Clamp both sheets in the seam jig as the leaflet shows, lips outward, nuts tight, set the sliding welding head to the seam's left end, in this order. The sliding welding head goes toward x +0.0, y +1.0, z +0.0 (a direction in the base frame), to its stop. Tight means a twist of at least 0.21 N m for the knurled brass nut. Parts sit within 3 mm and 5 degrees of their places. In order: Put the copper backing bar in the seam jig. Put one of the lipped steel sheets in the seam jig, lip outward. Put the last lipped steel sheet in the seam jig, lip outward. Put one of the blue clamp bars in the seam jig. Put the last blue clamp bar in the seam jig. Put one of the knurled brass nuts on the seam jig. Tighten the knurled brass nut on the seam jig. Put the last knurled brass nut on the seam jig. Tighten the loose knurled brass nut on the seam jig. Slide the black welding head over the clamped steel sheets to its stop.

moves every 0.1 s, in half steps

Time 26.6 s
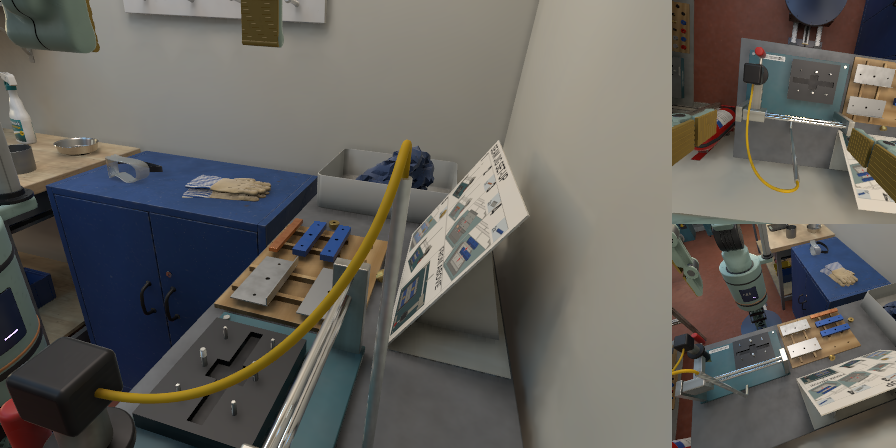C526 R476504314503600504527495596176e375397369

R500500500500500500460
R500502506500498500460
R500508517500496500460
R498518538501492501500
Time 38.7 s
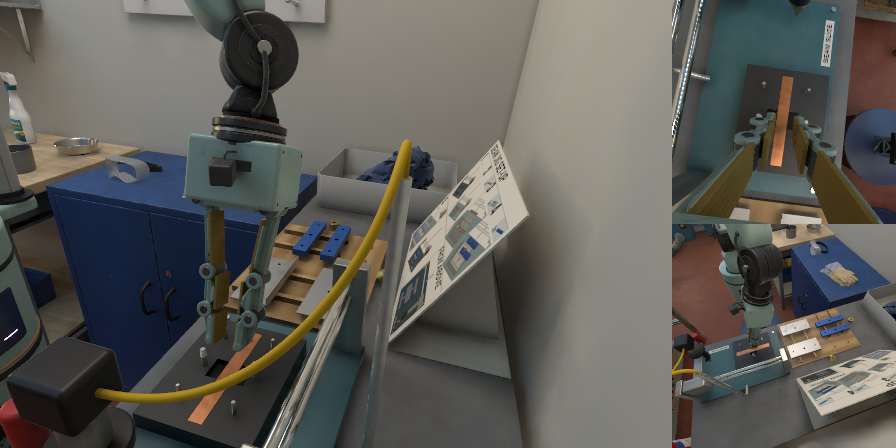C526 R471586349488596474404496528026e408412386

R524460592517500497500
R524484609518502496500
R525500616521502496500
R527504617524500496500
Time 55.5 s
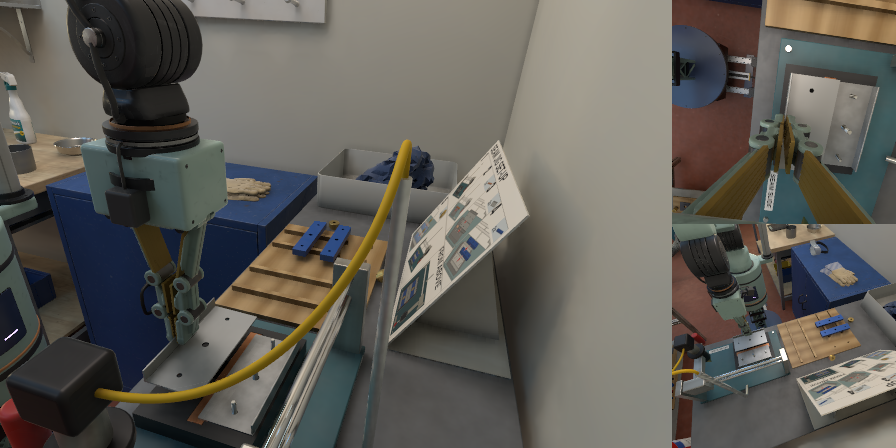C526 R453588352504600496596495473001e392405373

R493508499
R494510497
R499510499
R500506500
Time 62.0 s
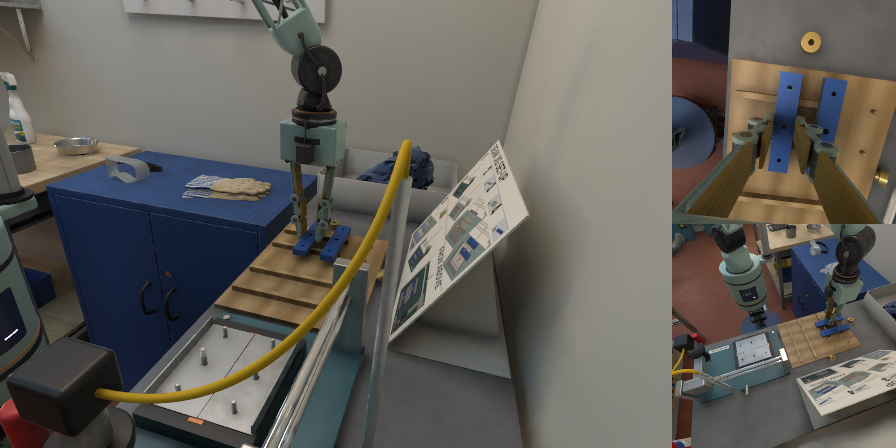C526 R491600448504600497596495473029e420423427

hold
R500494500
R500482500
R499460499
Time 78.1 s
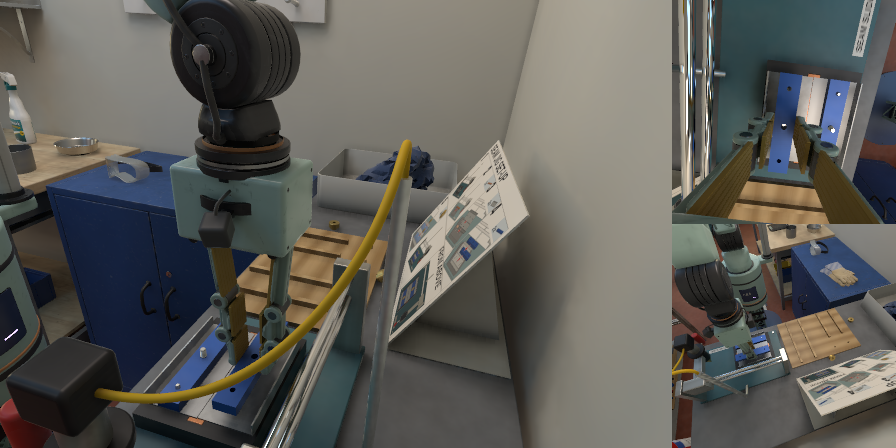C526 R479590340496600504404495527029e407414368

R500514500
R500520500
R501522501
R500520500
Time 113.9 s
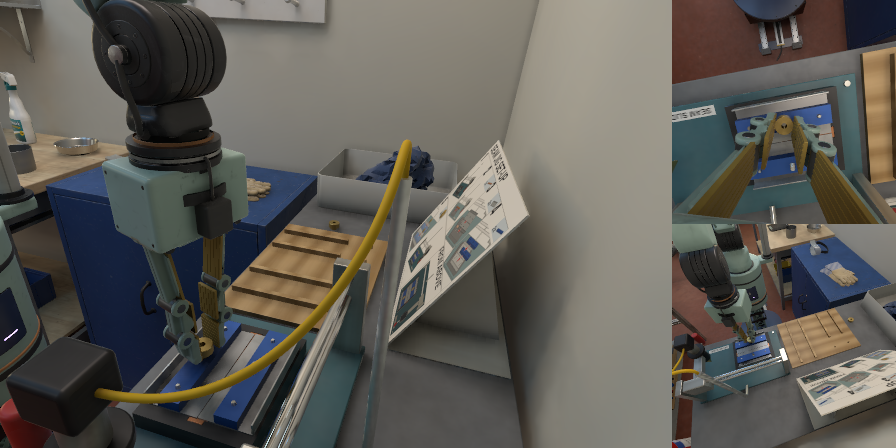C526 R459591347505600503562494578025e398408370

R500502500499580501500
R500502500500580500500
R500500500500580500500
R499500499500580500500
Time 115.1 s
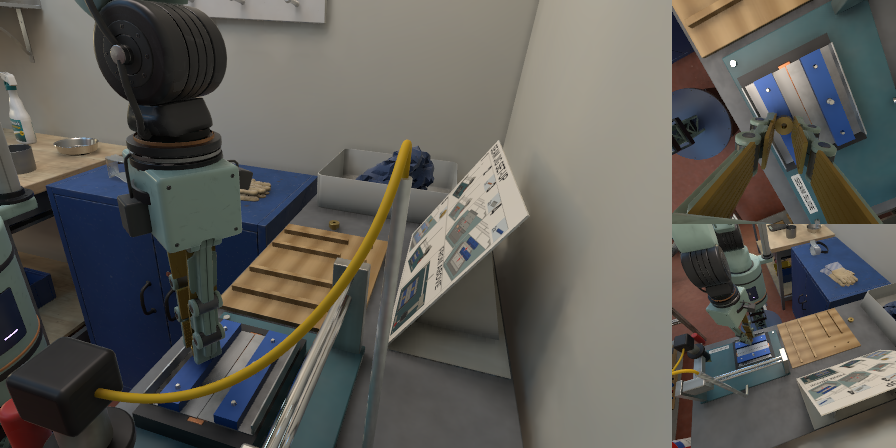C526 R461591349501600495559495420025e398408370

R501500499500580500500
R501500499500580500500
R501500499500580500500
R501500499500574500500
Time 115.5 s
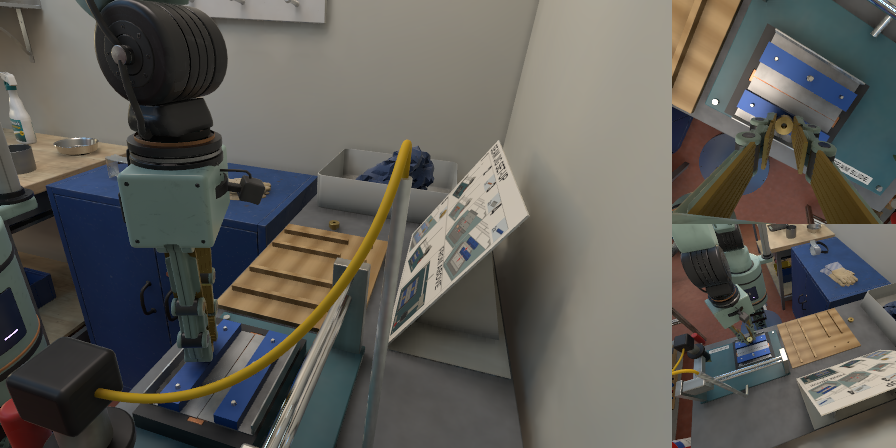C526 R462591348498600495503495400025e398408370

R501500499500546500500
hold
R501500499500502500500
hold
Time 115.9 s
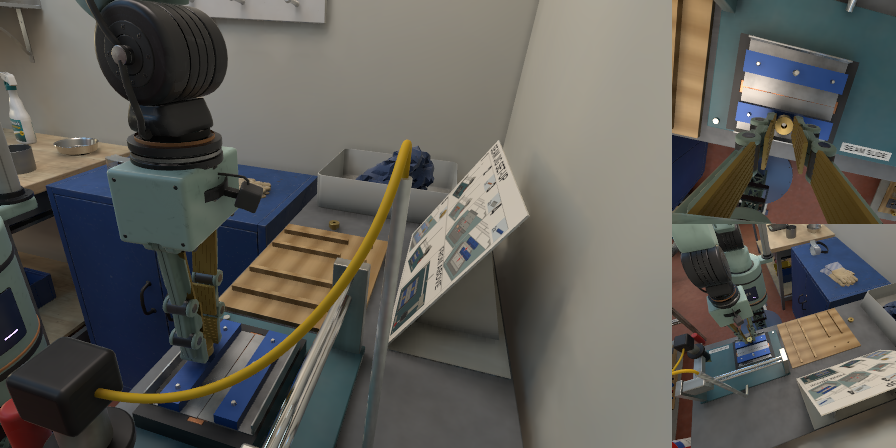C526 R462591348497600496482495402025e398408370

hold
R501500499500498500515
R501500499500498500509
hold
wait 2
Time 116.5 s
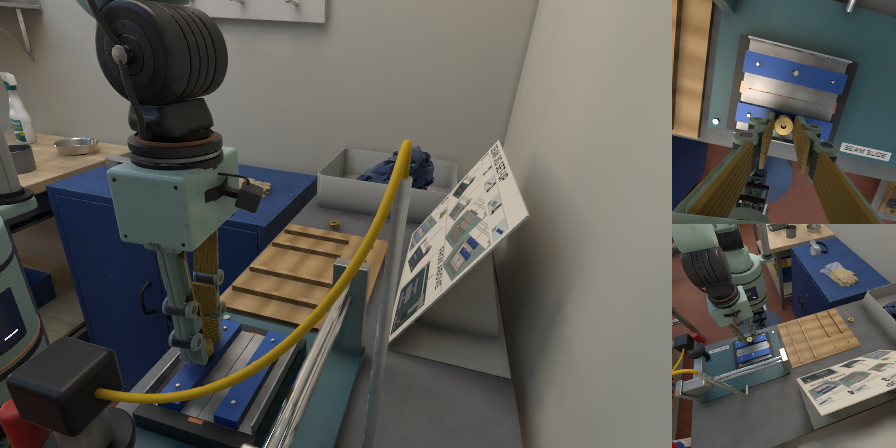C526 R462591348497600495482495402034e398408370

hold
R500500500500494500500
R500500500500466500500
R501500501500436500500
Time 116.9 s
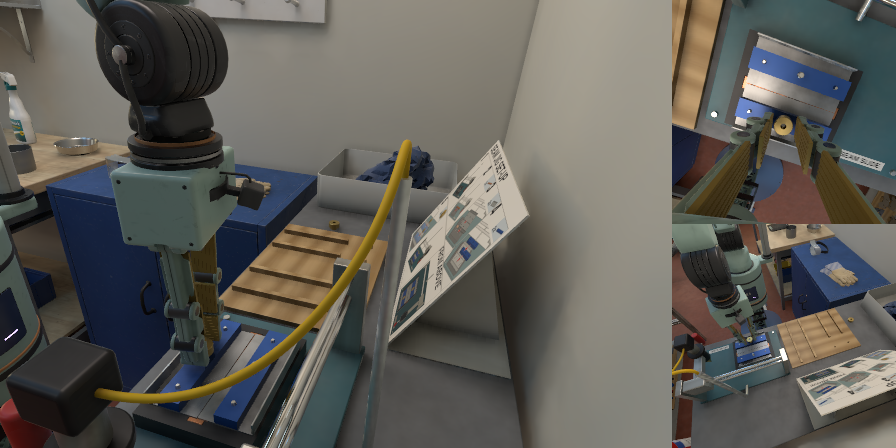C526 R462591348497600495499495400034e398408370

R501500501500422500500
R500500500500418500500
R499500499500420500500
R499500499500420500500
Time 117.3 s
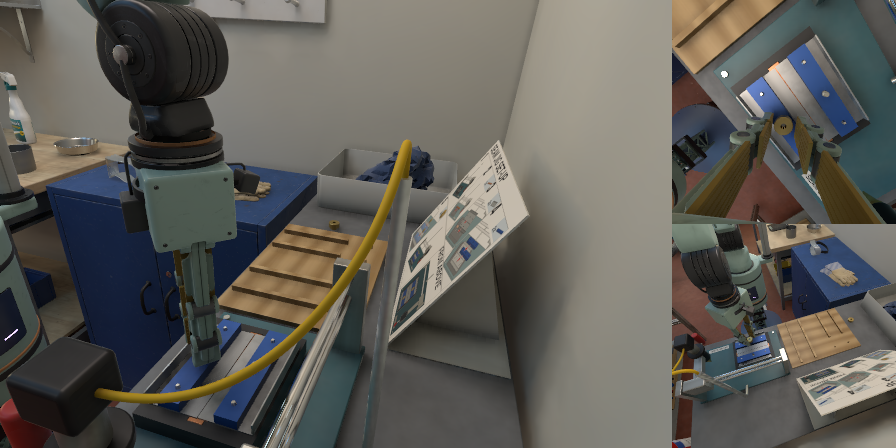C526 R461591349501600494557495418034e398408370

R500500500500420500500
R499500501500420500500
R499500501500420500500
R500500500500420500500
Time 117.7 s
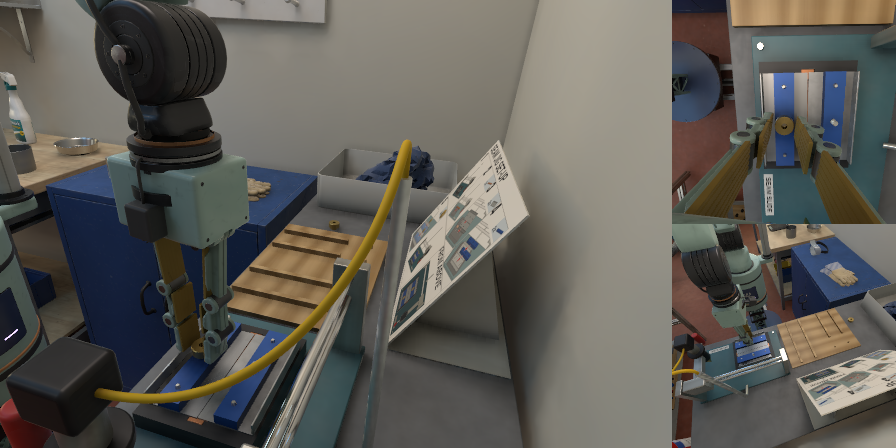C526 R460591349504600496594495466034e398408371

R501500499500420500500
R501500499500420500500
R500500500500420500500
R501500501500422500500
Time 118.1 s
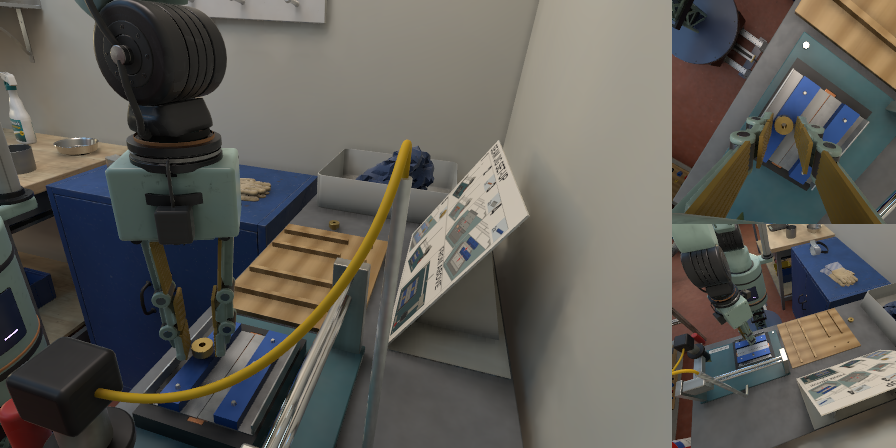C526 R459591348506600499597495526034e398408370

R500500500500422500500
R500500500500420500500
R499500501500420500500
R500500503500420500500
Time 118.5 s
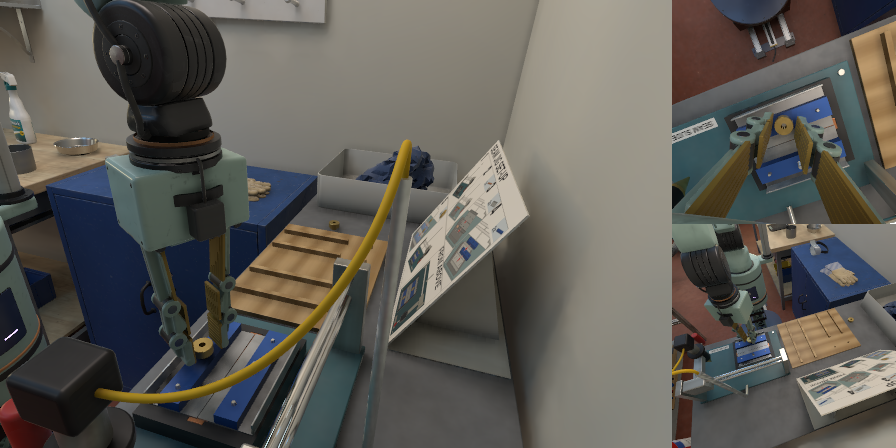C526 R459591348505600503564495576034e398408370

R500500500500420500500
R500502500500420500500
R500500500500420500500
R500500500499420501500
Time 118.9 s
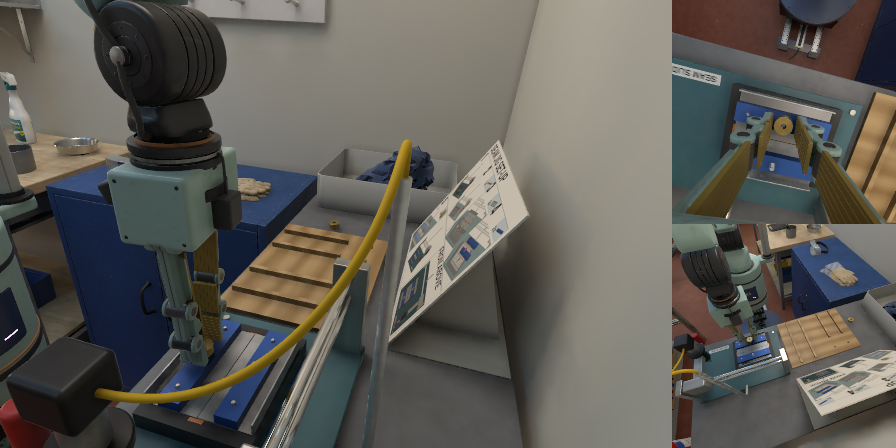C526 R459591347503600505509495599034e398408370

R499500499500420500500
R500500500500422500500
R499500499500422500500
R500500500500420500500
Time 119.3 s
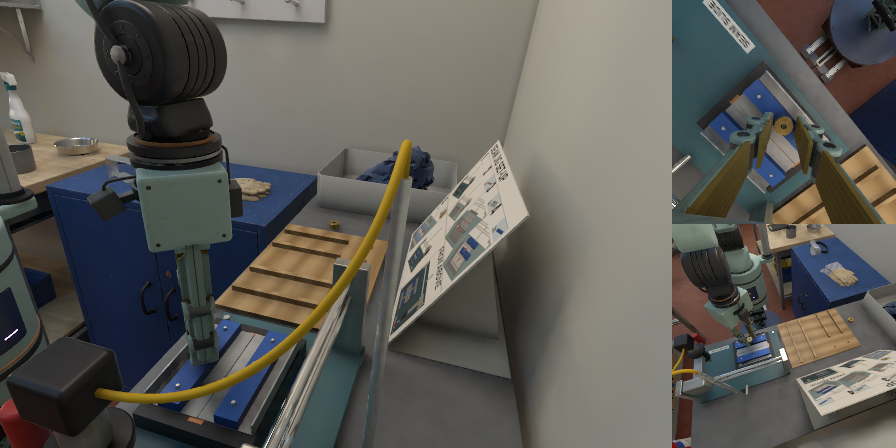C526 R460591346499600506451495587034e398408370

R500500497500420500500
R500500497500420500500
R500500500500420500500
R500500500500420500500
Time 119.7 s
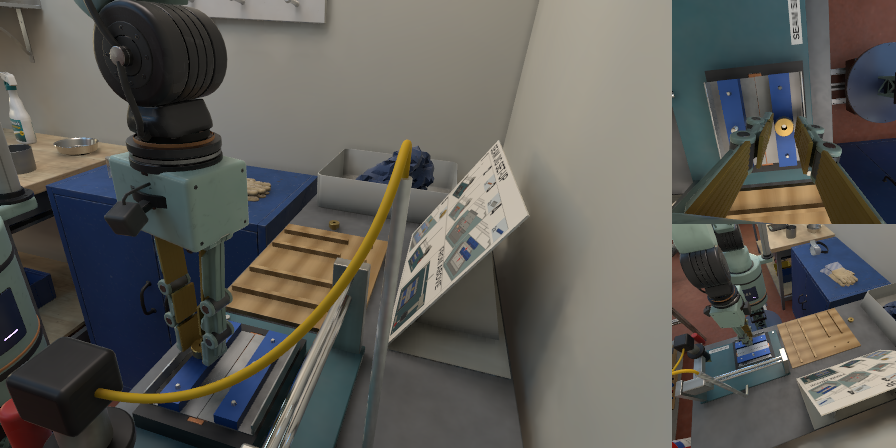C526 R461591345496600504410495542034e398408370

R499500501500420500500
R500500500500420500500
R501500501500420500500
R501500501500422500500
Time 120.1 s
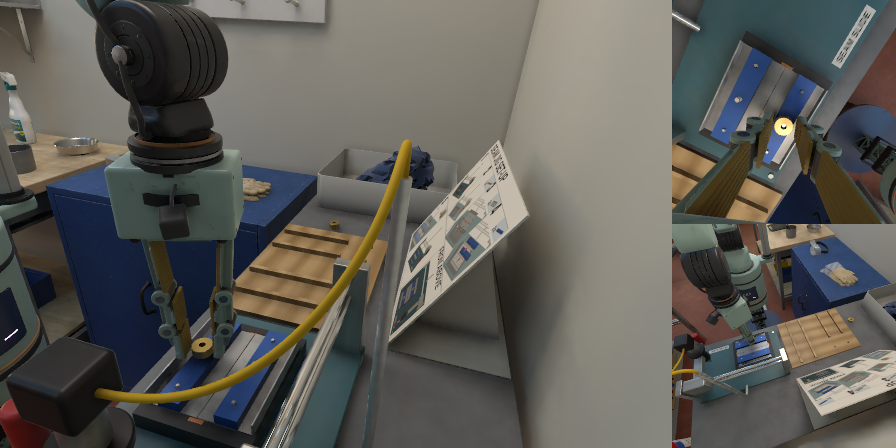C526 R462591346494600501402495483034e398408370

R500500500500422500500
R500500500500426500500
R500500500500454500500
R500500500500484500500
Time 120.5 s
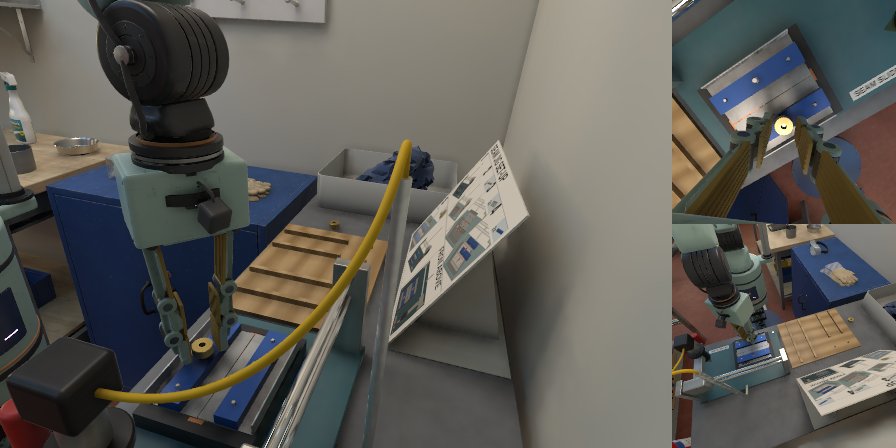C526 R462591347494600499418494443034e398408370

hold
hold
R500500500501502499466
hold
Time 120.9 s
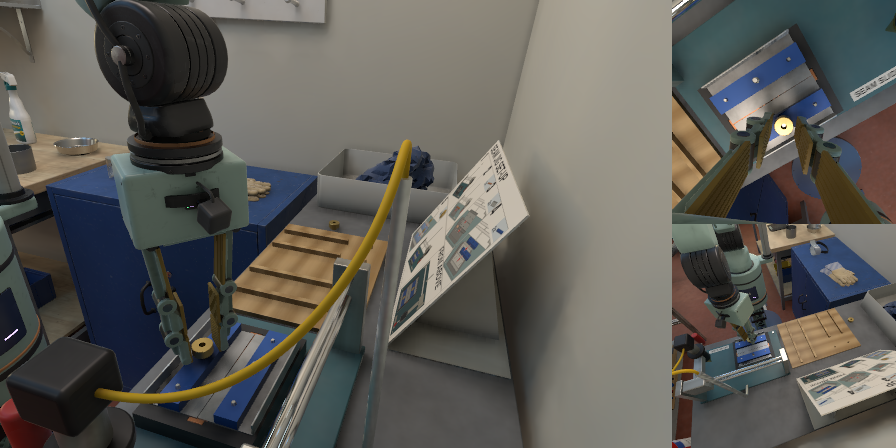C526 R462591347495600499418495443033e398408370

R500500500500500500500
hold
hold
hold
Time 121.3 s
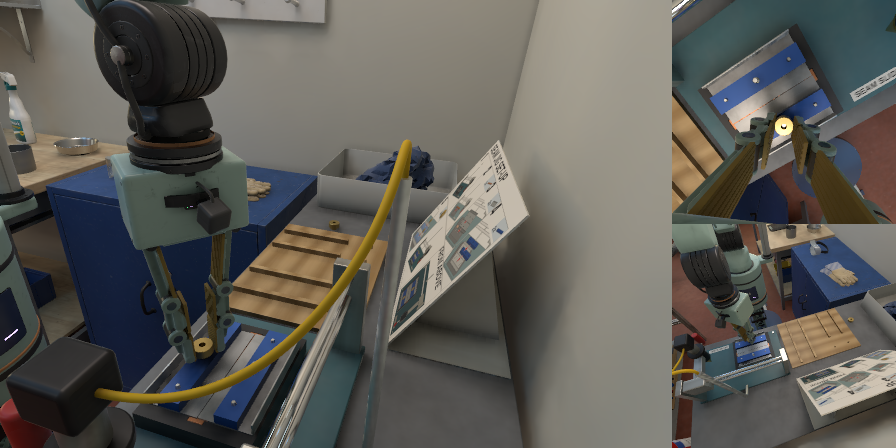C526 R462591347495600499418495443025e398408370

R500500500500506500500
R500500500500534500500
R500502500500564500500
R500500500500578500500
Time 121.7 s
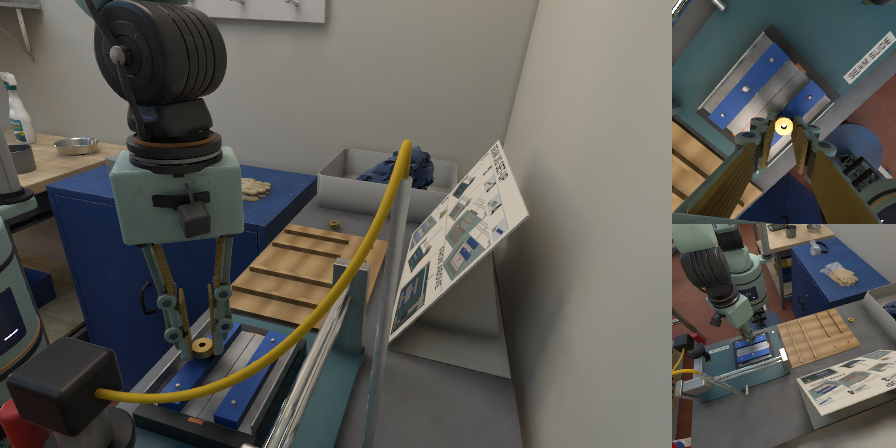C526 R462591346495600501404495473025e398408370

R500500500500580500500
R500500500500580500500
R500502500500580500500
R500500500500580500500
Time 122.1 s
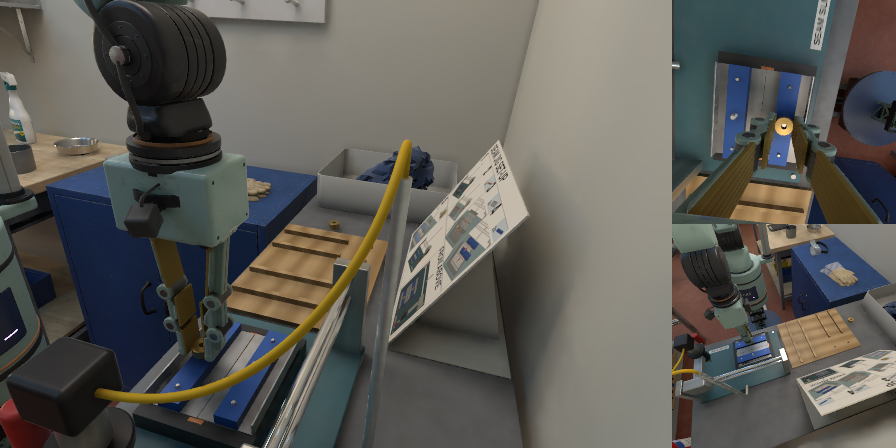C526 R461591346496600504406495533025e398408370

R500500500500580500500
R500500500500580500500
R500502500500580500500
R501500499500580500500
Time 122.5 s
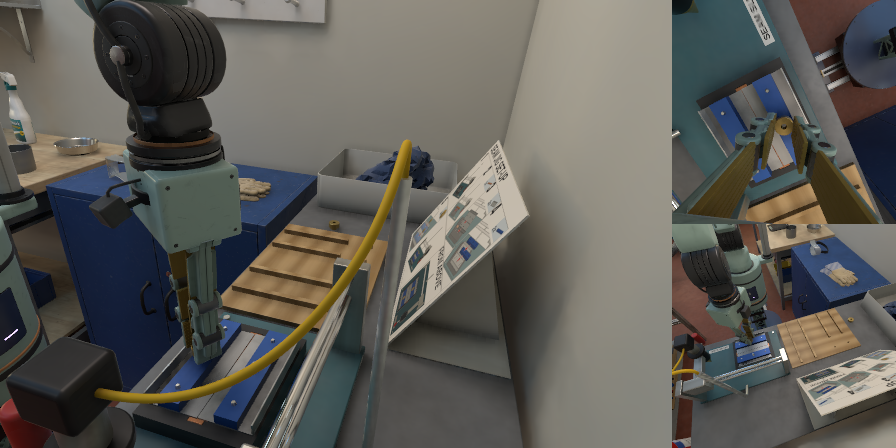C526 R460591346499600505442495581025e398408370

R501500499500580500500
R501500499500580500500
R501500499500580500500
R501500499500580500500
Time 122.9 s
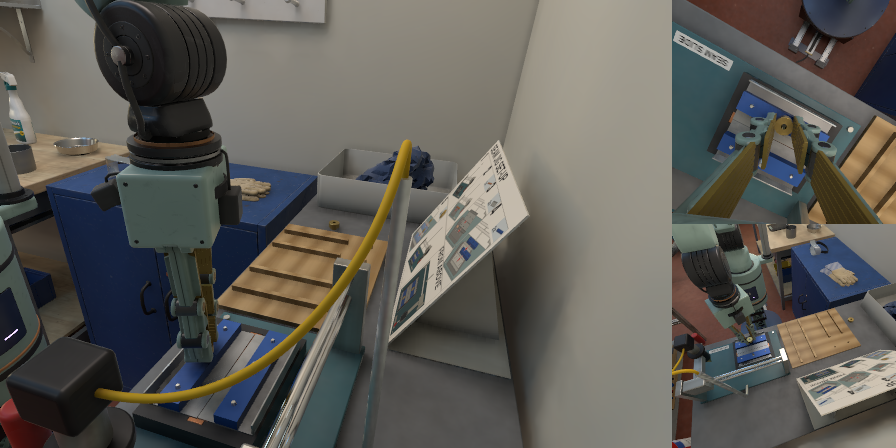C526 R459591346502600505499495600025e398408370

R501500499500578500500
R501500499500580500500
R501500499500580500500
R501500499500580500500
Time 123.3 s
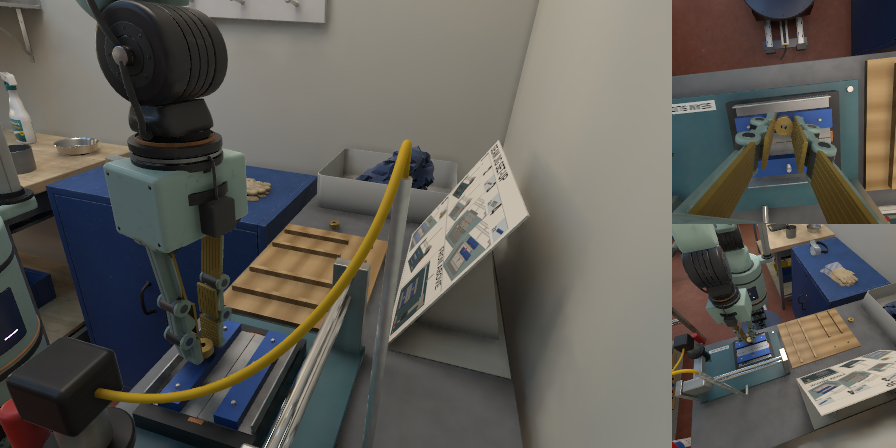C526 R459591348505600503556495583025e398408371

R501500499500580500500
R501500499500580500500
R503500497500580500500
R501500496500580500500
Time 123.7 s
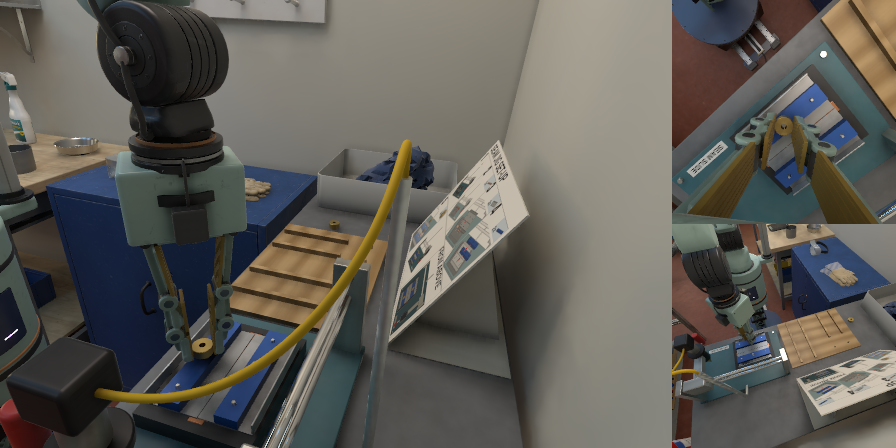C526 R459591349505600500593495535025e398408370

R501500496500580500500
R500500497500580500500
R500500497500580500500
R500500497500580500500
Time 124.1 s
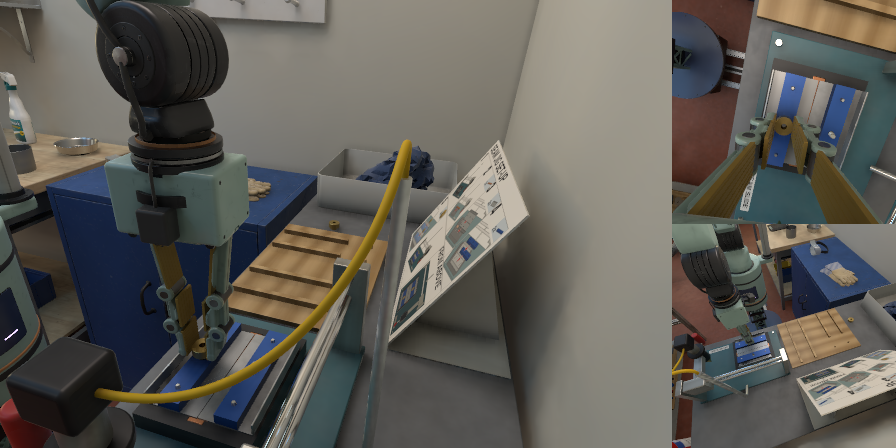C526 R460591349504600497597495475025e398408370

R499500499499578499500
R499500499500578500500
R500500497500580500500
R499500499500580500500
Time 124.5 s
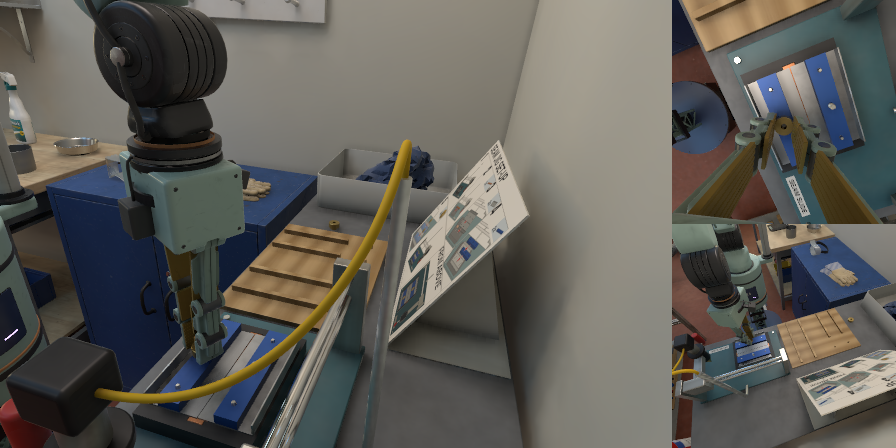C526 R461592349502600495565495424025e398408370

R499500499500580500500
R499500499500580500500
R499500499499580501500
R499500499499580501500
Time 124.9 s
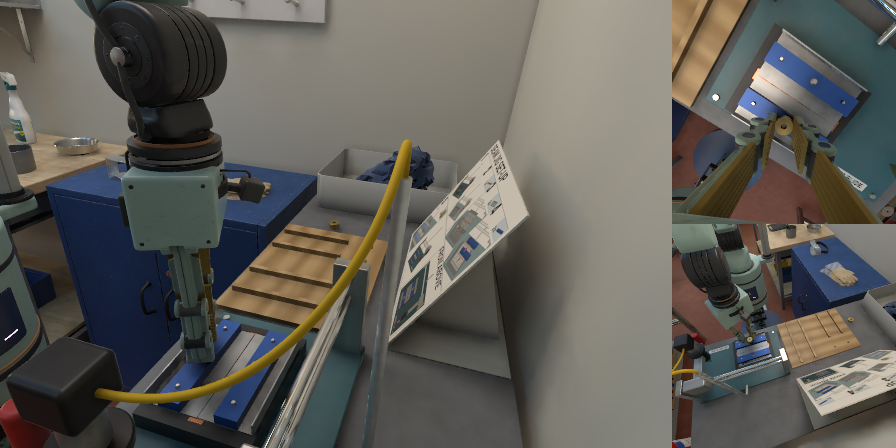C526 R462592349498600495510495401025e398408370

R500500500500574500500
R499500499500546500500
R499500499500516500500
hold
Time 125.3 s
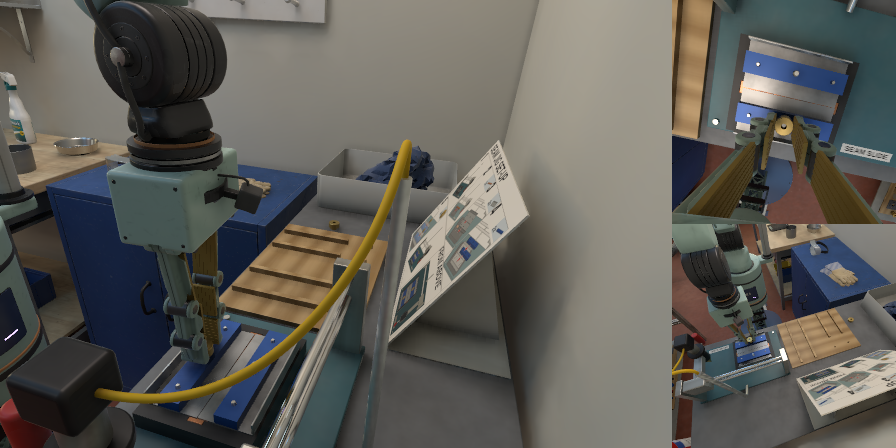C526 R462592348497600496482495402025e398408370

hold
R500500500500500500515
R500500500500500500509
hold
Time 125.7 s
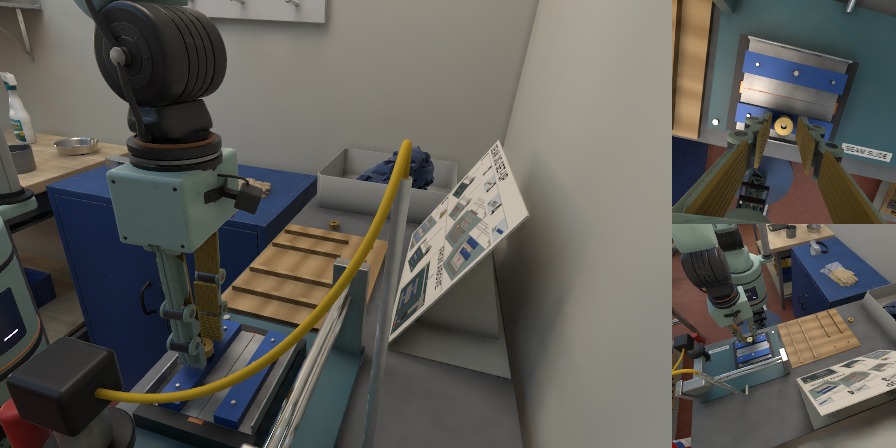C526 R462592348497600496481495402039e398408370

hold
hold
hold
R500500500500480500500
R500500500500448500500
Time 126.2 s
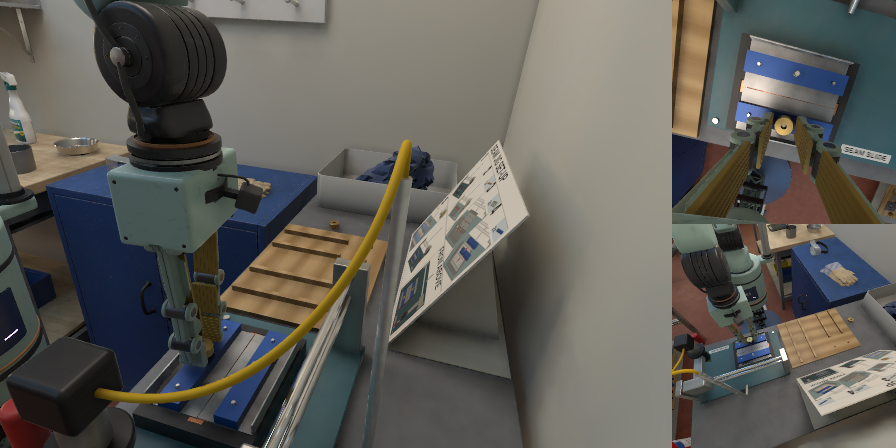C526 R462592348497600496487495401034e398408370

R500500500500424500500
R500500500500416500500
R500500500500418500500
R497500500500418500500
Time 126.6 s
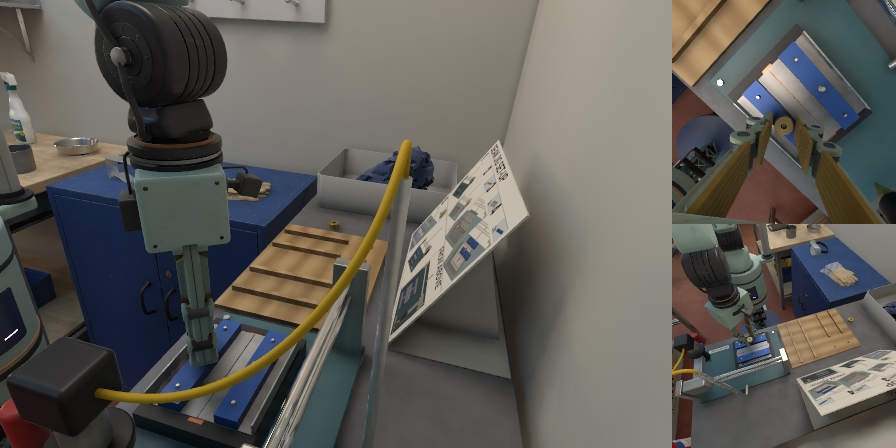C526 R461592349500600495545495411034e398408370

R497500500500418500500
R500500500500418500500
R501500499500418500500
R501500499500418500500
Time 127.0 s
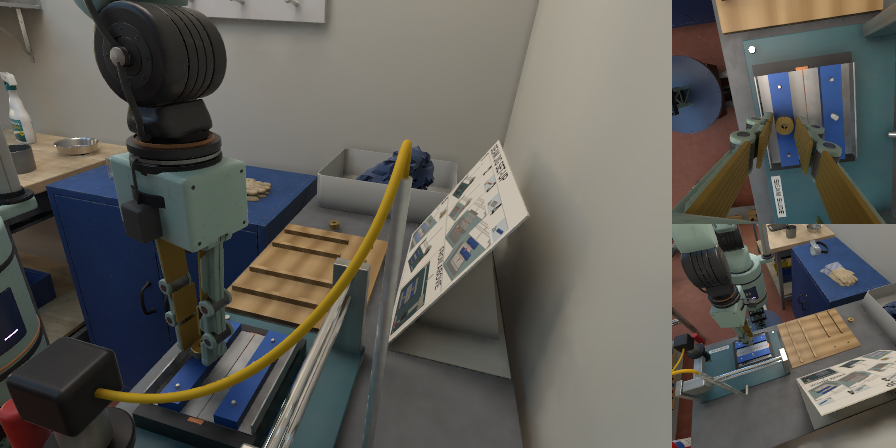C526 R460592349503600496589495455034e398408370

R500500500500418500500
R501500501500418500500
R501500501500418500500
R500500500500418500500
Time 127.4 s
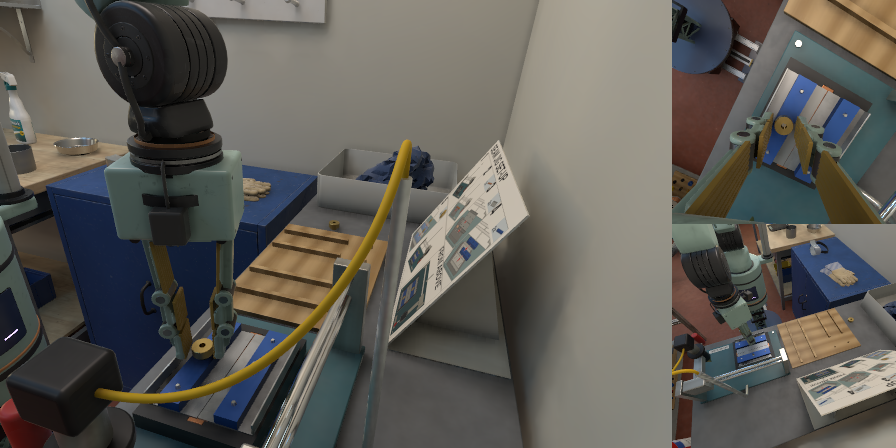C526 R459592349505600499599495516034e398408370

R500500500500418500500
R499500501500418500500
R499500501500418500500
R500500500500420500500
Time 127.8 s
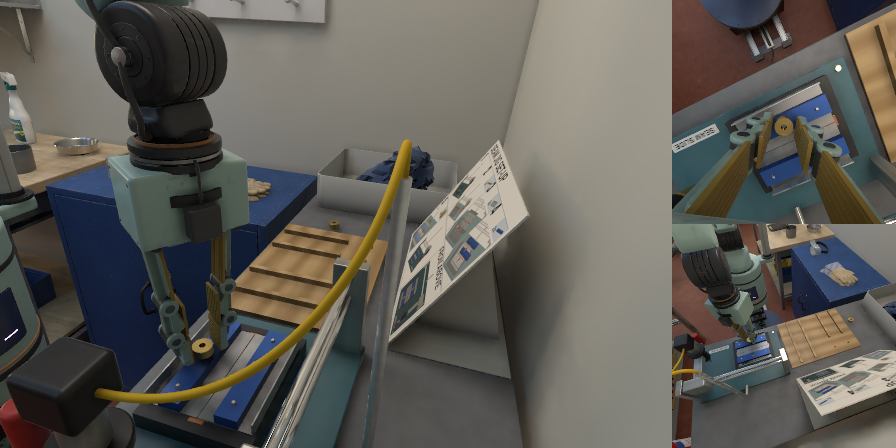C526 R459592348505600502570495571034e398408370

R501500499500420500500
R500500500500418500500
R499500499500418500500
R500500500500418500500
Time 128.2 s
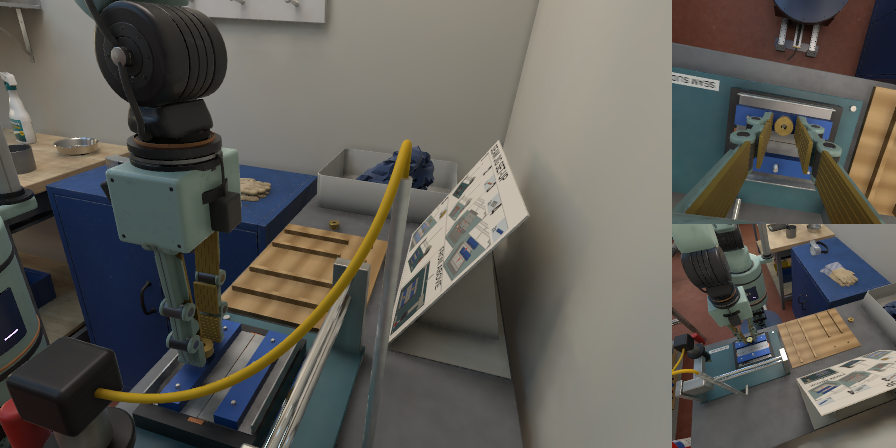C526 R459592347503600505516495599034e398408370

R501500499500418500500
R500500500500418500500
R500500500500418500500
R500500500500418500500
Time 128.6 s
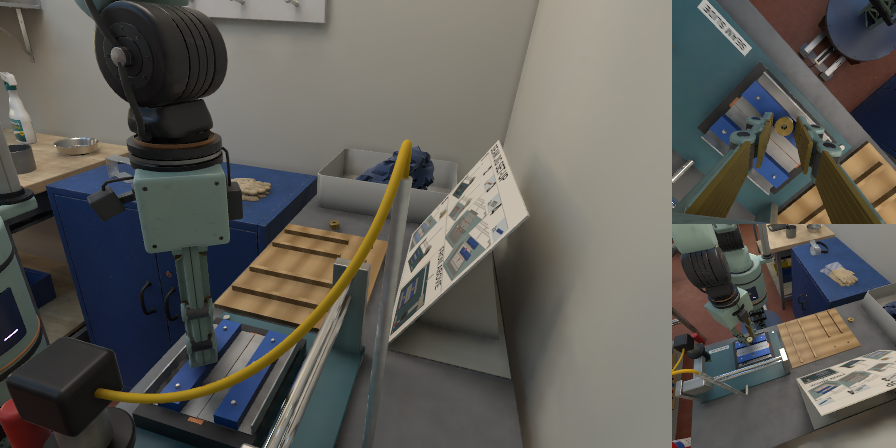C526 R460592346500600506455495589034e398408370

R500500500500418500500
R500500500500418500500
R501500501500420500500
R500500500500420500500
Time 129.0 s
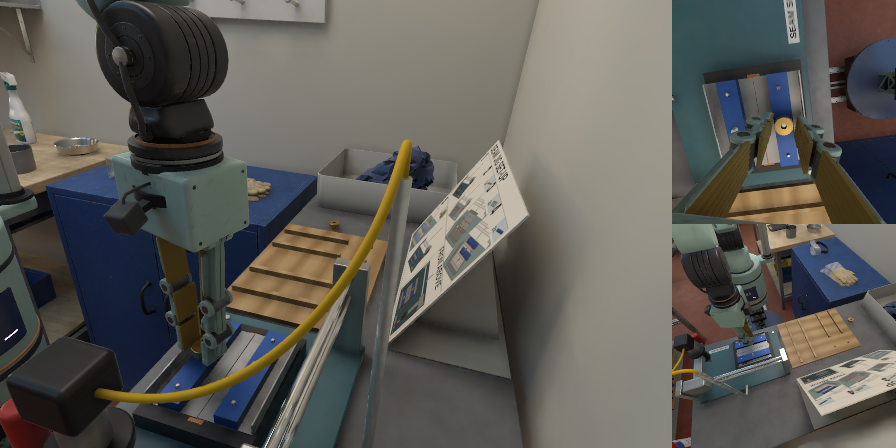C526 R461592346496600504411495546034e398408370

R499500499500436500500
R499500499500468500500
hold
hold
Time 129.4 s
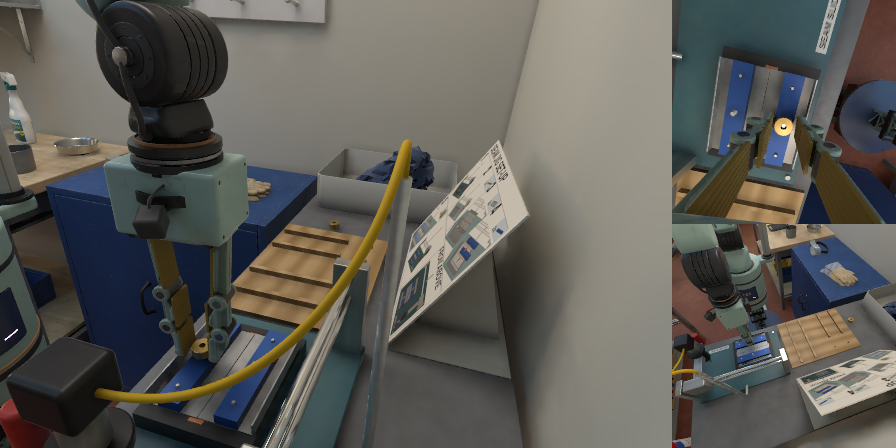C526 R461592346495600503402495518034e398408370

R500500500500500500466
hold
hold
hold
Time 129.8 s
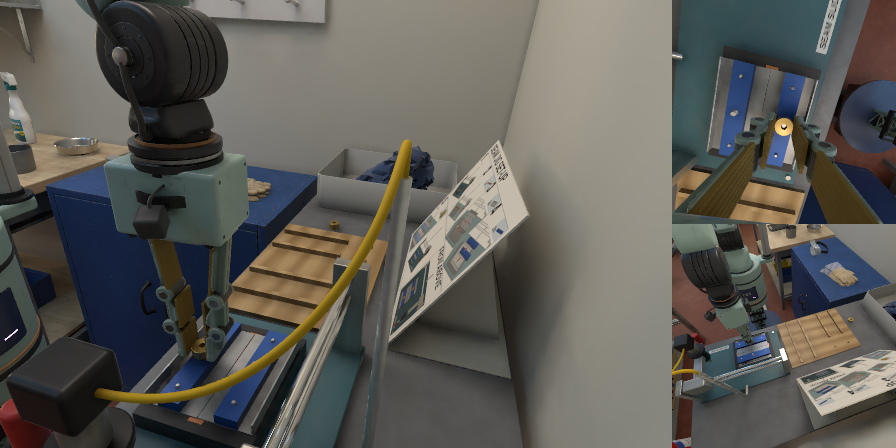C526 R461592346495600503402495517025e398408370

R500500500
hold
R500500500500504500500
R500498500500530500500
